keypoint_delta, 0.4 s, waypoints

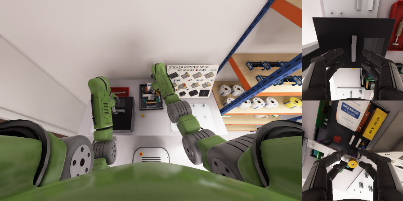R 48 711 491, 0 100 0, 86 0 51, 32, tips 18 -24 147, 18 24 147, -18 24 147, -18 -24 146. L -251 640 309, 0 100 0, 0 0 100, 46, tips 18 31 147, 18 -31 147, -18 -31 146, -18 31 147. Base. Head 0 60. Camera 827, 0 87 50, 100 0 0

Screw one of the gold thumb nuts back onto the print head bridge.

R496500497511499492487500508m500500500r500500500 L500500500500500504500500495t500499500i500500499m500500500r500500500 B500500500
